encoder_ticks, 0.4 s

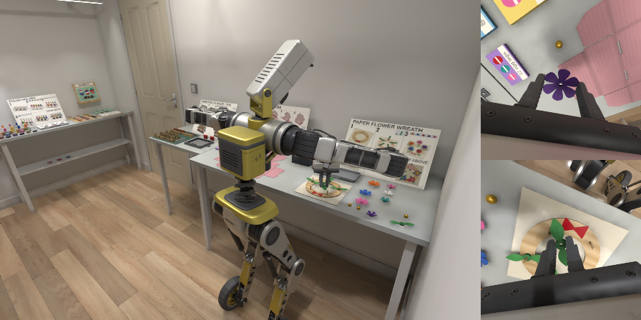R joints 70 49 -87 131 -108 89 38, 308 -149 59, 0 1 -100, -69 72 0, 17. L joints 105 97 -114 82 90 -81 -46, 305 610 82, 0 0 -100, -53 -85 0, 52. Torso joints 395. Base. Camera -666 -711 672, 58 70 -40, 76 -65 -4
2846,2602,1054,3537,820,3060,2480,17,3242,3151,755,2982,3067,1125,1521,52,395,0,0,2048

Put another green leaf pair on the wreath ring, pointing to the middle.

2843,2658,1055,3546,824,3049,2418,7,3242,3151,755,2982,3066,1125,1522,42,395,0,0,2048
